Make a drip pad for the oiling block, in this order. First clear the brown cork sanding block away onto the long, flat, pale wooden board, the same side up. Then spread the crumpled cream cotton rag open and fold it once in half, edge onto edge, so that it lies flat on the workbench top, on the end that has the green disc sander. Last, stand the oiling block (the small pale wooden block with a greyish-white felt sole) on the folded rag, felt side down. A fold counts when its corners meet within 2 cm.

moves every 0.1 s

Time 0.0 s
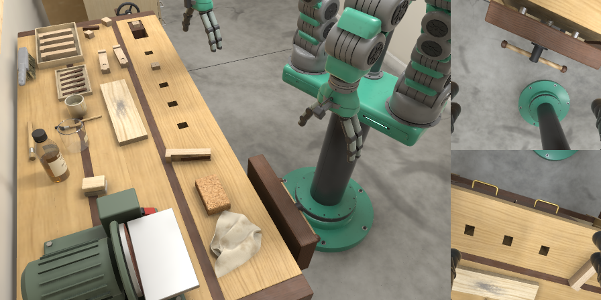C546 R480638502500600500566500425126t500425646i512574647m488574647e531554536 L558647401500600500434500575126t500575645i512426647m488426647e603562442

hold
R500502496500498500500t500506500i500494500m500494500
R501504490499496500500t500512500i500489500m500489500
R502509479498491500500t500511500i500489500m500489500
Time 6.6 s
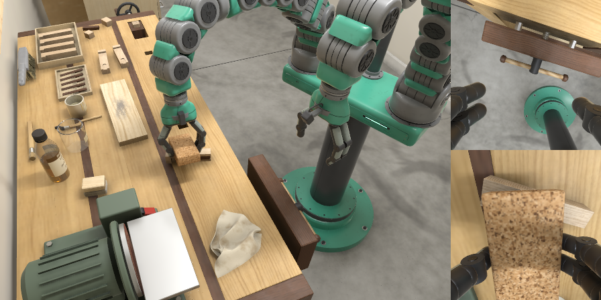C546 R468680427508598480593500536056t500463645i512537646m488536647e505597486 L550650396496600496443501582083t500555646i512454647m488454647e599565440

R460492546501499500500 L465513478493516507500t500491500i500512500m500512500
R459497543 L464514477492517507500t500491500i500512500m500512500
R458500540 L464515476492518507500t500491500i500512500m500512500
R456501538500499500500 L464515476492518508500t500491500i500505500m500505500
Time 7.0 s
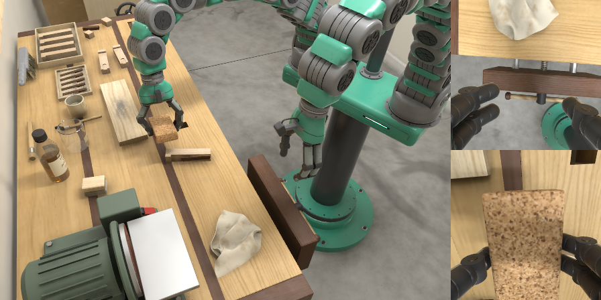C546 R451679445508598481593500537056t500463645i512537646m488536647e494597497 L536656386486598490465505593059t500544646i512468647m488468647e592571434

R457502536 L465514477492517508500t500491500i500505500m500505500
R467503529e477511515 L473511483494513506500t500488500
R476502519e481503514 L481508487495509505500t500498499i500504499m500504499
R483501515e483500515 L485504490496507504500t500489498i500510498m500510498
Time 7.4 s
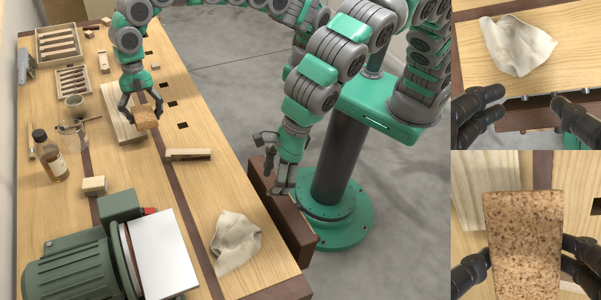C546 R436679457508598481592500538056t500463645i512537646m488536647e484602504 L524661379476596486483510598043t500533646i512472647m488472647e588578428

R483501515500499500500e483503516 L486504491497507504500t500496500i500501500m500501500
R482501516e483507516 L485505490497507504500t500493499i500504500m500503500
R477502520e478514520 L482508488496509504500t500500501i500496501m500496501
R471503524e473522524 L478511485495511504500
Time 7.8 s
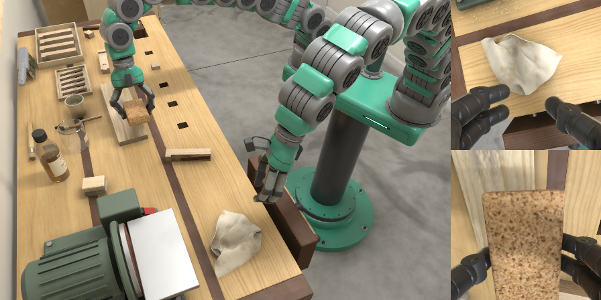C546 R429680464508598481592500539056t500463645i512537646m488536647e476605511 L517663374469594484493514599034t500527645i512476646m488476646e585582425

R468505527500499500500e470529525 L477512484495511504500
R471509525e472532523 L479510485496510504500
R476516520e477533519 L483506489496508504500
R484520513499500500500e485525513 L490504494498505503500
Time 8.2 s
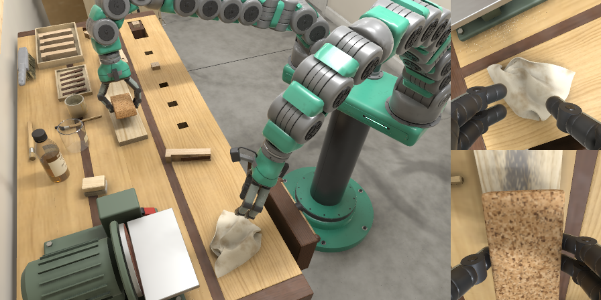C546 R417683475508598482592500540056t500463645i512537646m488536647e465618520 L508667368463591484506520598038t500529646i512473647m488473647e581589420

R492521505e492516508 L496503498
R497517502e497507505
R499513501e500503503
R501509500e500501501
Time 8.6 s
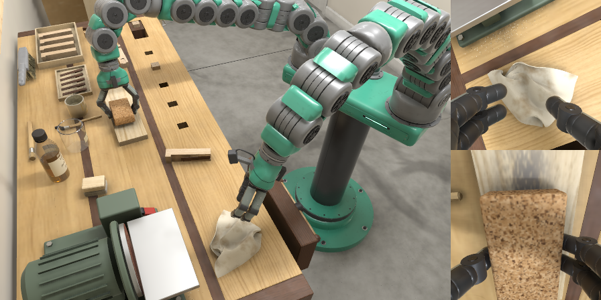C546 R415691476508598481592500540056t500463645i512537646m488536647e463623522 L507668368461591484508520598038t500529646i512473647m488473647e581589419

R500505501
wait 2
Rt500515497i500492499m500485497
Rt500506499i500497500m500494499
Rt500499500i500501500m500501500
Rt500499500
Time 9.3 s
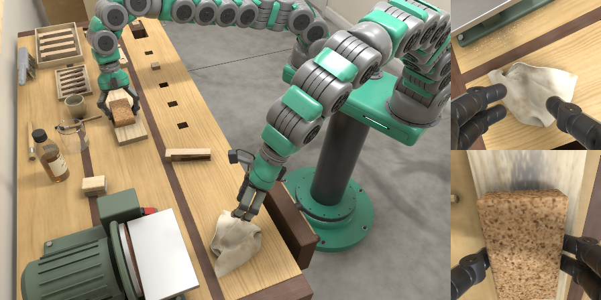C546 R415692476508598481592500540059t500461645i512537645m488537647e462623522 L507668368461591484508520598038t500529646i512473647m488473647e581589419

Rt500499500i500502500m500502500
Rt500499500i500503500m500502500
Rt500496500i500506501m500505500
Rt500490500i500513501m500510500
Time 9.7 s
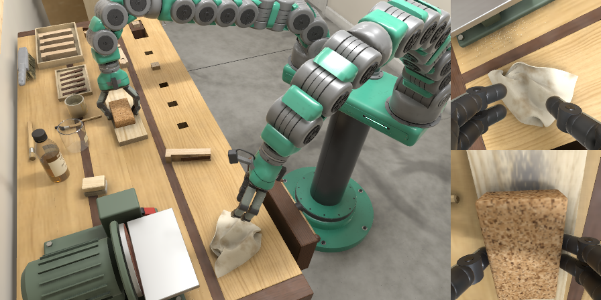C546 R415692476508598481592500540064t500458645i512538645m488540647e462623522 L507668368461591484508520598038t500529646i512473647m488473647e581589419

Rt500489500i500517501m500511500
Rt500493500i500517501
Ri500514500
Ri500506500
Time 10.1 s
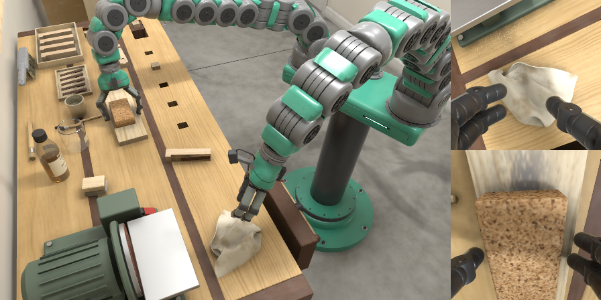C546 R415692476509598481592500540086t500449645i512556647m488549647e462623522 L507668368461591484508520598038t500529646i512473647m488473647e581589419

Ri500496500
Ri500493500
hold
hold
R500499500
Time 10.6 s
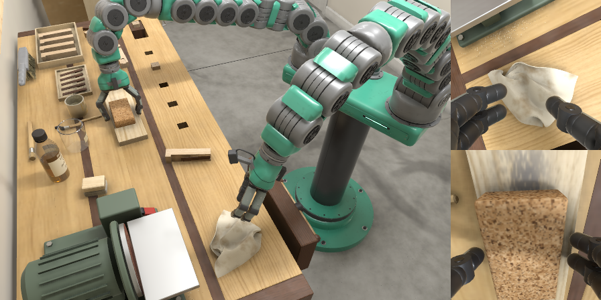C546 R415692476508598481592500540084t500449645i512551646m488550647e463623522 L507668368461591484508520598038t500529646i512473647m488473647e581589419

R500494500
R499487500i500499500
R501480500500502500500
R504476500500504499500
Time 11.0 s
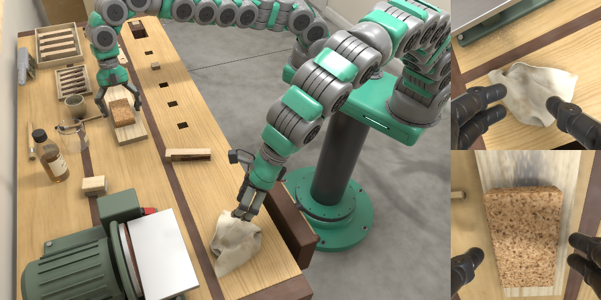C546 R415687476508598481592500539083t500449645i512550646m488550647e463622522 L507668368461591484508520598038t500529646i512473647m488473647e581589419

R509475496500510499500e509480500
R515479491500517498500
R522484487500523497500e525462494
R528488483501528497500e531462490
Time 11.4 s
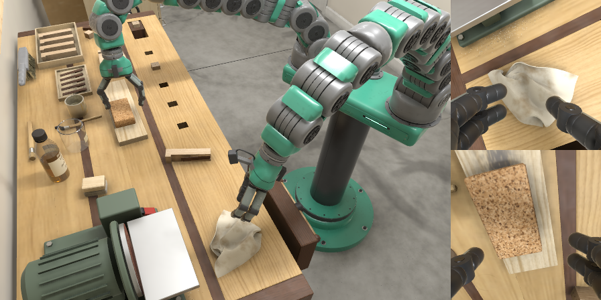C546 R421678473506598479598498518083t500449645i512550646m488550647e470609521 L507668368461591484508520598038t500529646i512473647m488473647e581589419

R530491482501533497500
R533490479500536497500 L500500500
R535490478500538496500
R536491476501538495500 L500500500
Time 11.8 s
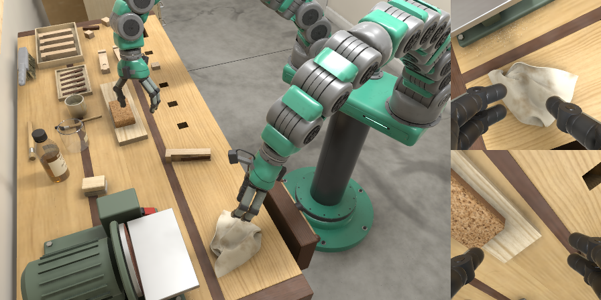C546 R434675464499597478594493468083t500449645i512550646m488550647e486594514 L507668368461591484508520598038t500529646i512473647m488473647e581589419

R536492475500538495500
R536495471499537494500
R537495467497536493500
R536500462496536491500
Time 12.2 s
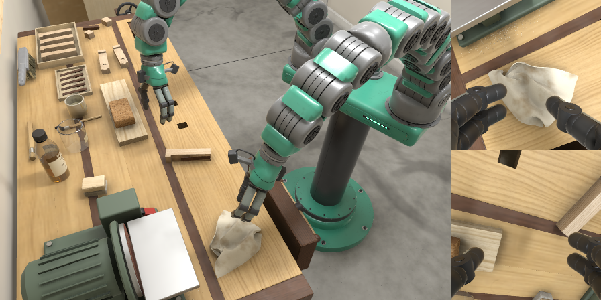C546 R449672453496597477564485424083t500449645i512550646m488550647e501587505 L507668368461591484508520598038t500529646i512473647m488473647e581589419

R535500458494537490500
R536502457493537489500
R536503457492537490500
R536503456492537490500
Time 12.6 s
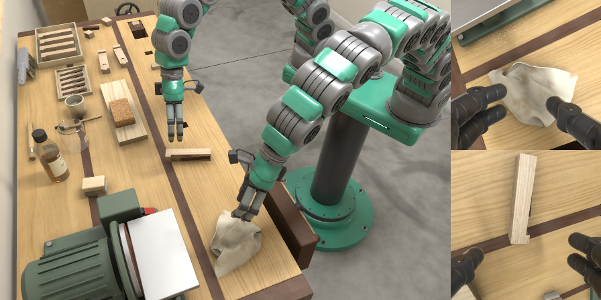C546 R464673435495595470514471405083t500449645i512550646m488550647e511587496 L507668368461591484508520598038t500529646i512473647m488473647e581589419

R535502457492537490500
R532502460493534491500
R528503467494528492500
R521503476495520494500
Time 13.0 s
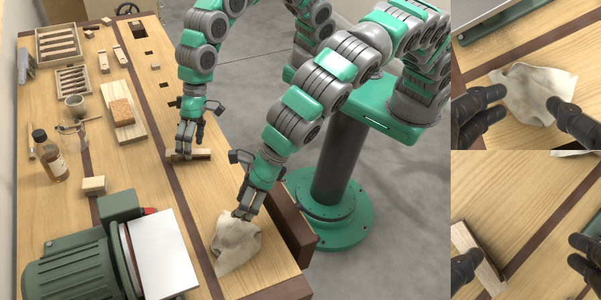C546 R477674418492593464465464414083t500449645i512550646m488550647e523588488 L507668368461591484508520598038t500529646i512473647m488473647e581589419

R513501485497512496500
R506500494498506498500
R502500498499502500500
hold
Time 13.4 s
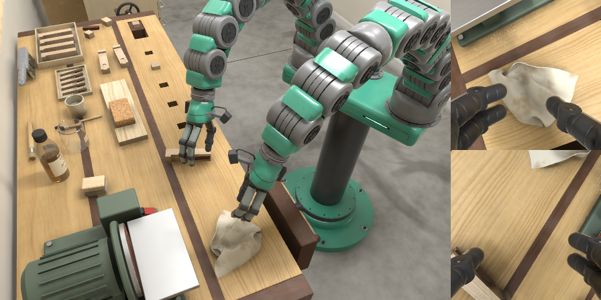C546 R481674414491592462454462420083t500449645i512550646m488550647e526588486 L507668368461591484508520598038t500529646i512473647m488473647e581589419

hold
R502502492500503500500t500504500i500496500m500497500 L498503494499500500500
R505504481499506500500t500509500i500490500m500491500 L495507486498500501500
R509507465498511501500t500511500i500487500m500489500 L491513475498500501500
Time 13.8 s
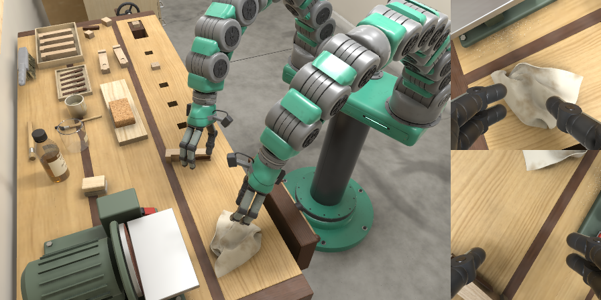C546 R482675411489592463451462422077t500453645i512546646m488547647e527590483 L506669365461591483508522597038t500529646i512473647m488473647e580591418

R512508452497516502500t500509500i500488500m500488500 L488516467497500502500
R515509446497518502500t500506500i500488500m500488500 L486519463497501502500
R515508446496518501500t500507500i500489500m500488500 L487520463497501502500
R513509450495516501500t500511500i500495500m500495500 L487518466496500502500
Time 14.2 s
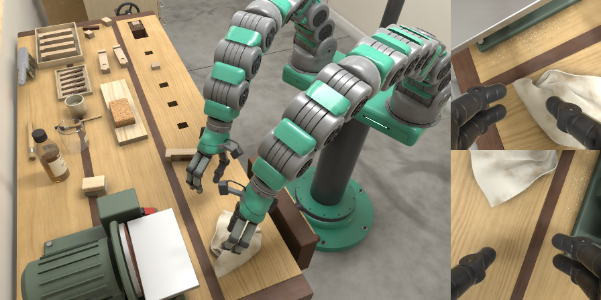C546 R487678390478591464434459437053t500462646i512532646m488533647e530602471 L501676351460589481509524597038t500529646i512473647m488473647e574605408

R512509455495514502500t500506500i500495500m500494500 L488516469
R510510460496513502500t500505500 L490518474497500502500
R508514468497511501500i500498500 L492520478
R505519478498507501500t500508498i500495499m500494498 L494522484498500502500
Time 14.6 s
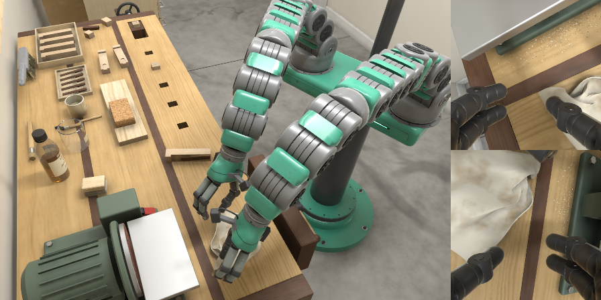C546 R491683374470589466424456452040t500470646i512527646m488528647e531616458 L497683339458588478508528596038t500529646i512473647m488473647e569620401

R502521488498503501500t500502500i500499500m500498500 L497524492
R501523496m500501500 L499524498
R499520500 L499521500499500500500
R500517500i500501500 L500519501
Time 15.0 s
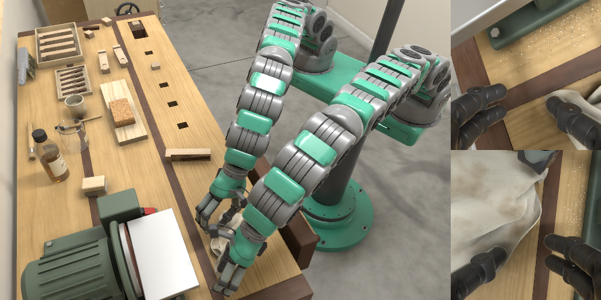C546 R492692371469588465423455455037t500472645i512526646m488526647e531622455 L496693337457588477508529595038t500529646i512473647m488473647e568626400

R500512500 L500512500
R501507500 L501508500
R500506500
Rt500495501
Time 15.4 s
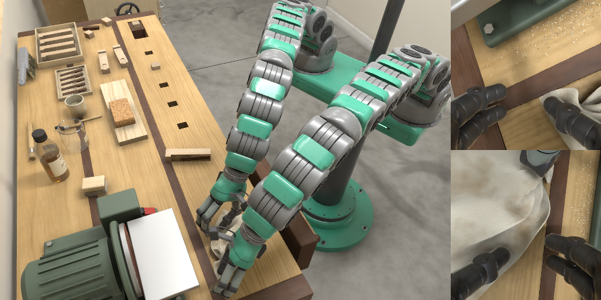C546 R492695371469588465423455454034t500476644i512527646m488527647e532623455 L496695338457587477508529595036t500526645i512473647m488473647e568626400

Rt500494502 L500507498
Rt500493502 Lt500503501
Rt500492502 Lt500504501
R499504503t500491503
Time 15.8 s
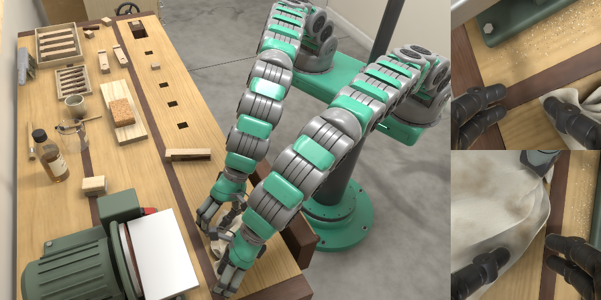C546 R492695371469588465423455454034t500476644i512527646m488527647e532623455 L496695338457587478508528596036t500526645i512473647m488473647e568626400

R499504507
R499504512t500490503 Lt500505502
R499504516t500489503 L501506499
R499504520t500488503
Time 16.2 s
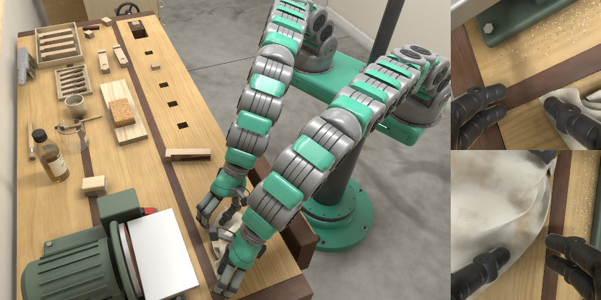C546 R492694375469588465423455455033t500476644i512527646m488527647e533618458 L496695338457587478508528596036t500526645i512473647m488473647e568626400

R498503521t500487503 Lt500506503
R498505521t500487502 L500506502
R497504520 L498506506t500507502
R495505521t500487502 L496506512
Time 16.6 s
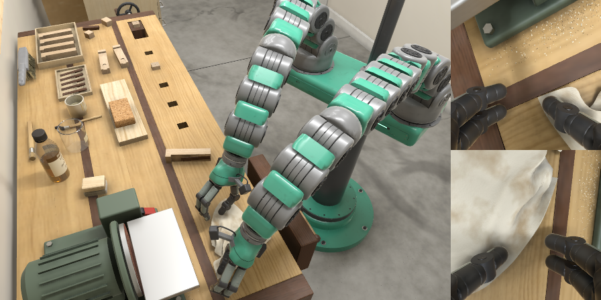C546 R491694383469588464423454455036t500473645i512527646m488527647e537611463 L496695338457587477507529595034t500525645i512473647m488473647e568625400

R494505520 L495506518t500509502
R493505519t500487502 L494505521t500511503
R493505519 L494504520t500514503
R494505518 L495505519t500515503
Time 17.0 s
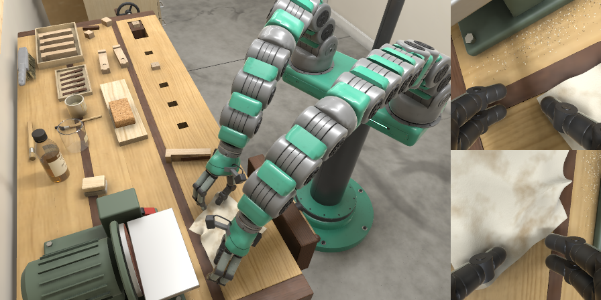C546 R489694390469588464423455455038t500472645i512527646m488527647e538607466 L494695345457587476508530595033t500523645i512473647m488473647e568620405

R494505516t500488502 L495504517
R496501511 L496500512t500516503
R497495507 L498495508t500516503
R499487503501499500500t500490502 L501486506500502499500t500514502
